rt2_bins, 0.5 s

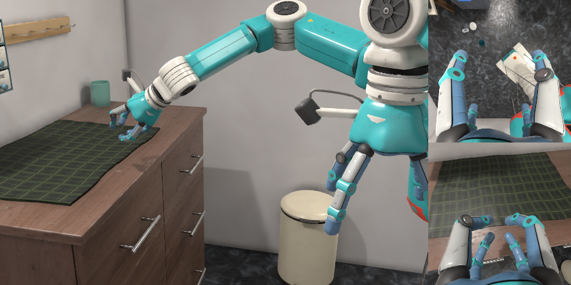R 468 -736 903, 43 -62 -66, -85 -3 -52, 32, tips 0 -24 122, 21 0 121, 0 21 121, -21 0 121. L 418 -27 1006, 0 0 -100, 0 -100 0, 126, tips 0 73 123, 73 0 123, 0 -73 123, -73 0 123. Camera 807 260 1249, -48 -80 -35, -86 51 0

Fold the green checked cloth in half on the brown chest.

0 141 117 115 128 128 128 191 128 130 128 126 128 128 128 127 128 129 128 128 128 128 128 128 128 128 0 128 128 128 128 128 128 128 128 128 128 128 128
